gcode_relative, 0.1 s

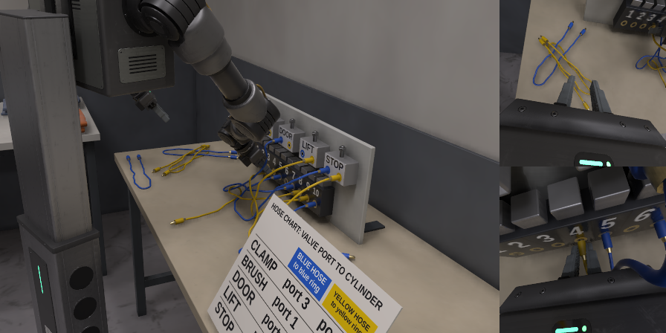R 602 -53 68, 61 -23 -76, -36 -93 0, 14. L 466 348 197, 56 -32 -76, -50 -87 0, 30. Base. Camera -530 -1060 687, 67 65 -37, 70 -71 3

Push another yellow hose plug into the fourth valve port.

T1 G91 G1 X2.0 Y-0.7 Z-0.9 A0.0 B0.0 C0.0 S0.0
